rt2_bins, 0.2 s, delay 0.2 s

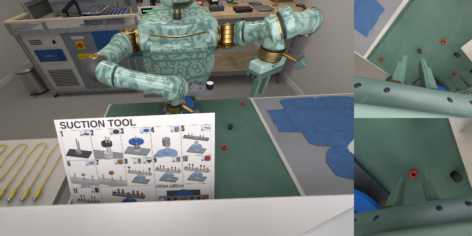R 516 -25 50, 0 -1 -100, 94 -33 0, 34. L 500 266 217, 0 0 -100, 50 -86 1, 25. Base. Camera 986 -5 577, -72 -2 -70, 2 100 -5

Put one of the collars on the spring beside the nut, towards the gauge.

0 128 128 121 128 128 128 176 128 128 128 128 128 128 198 128 128 128
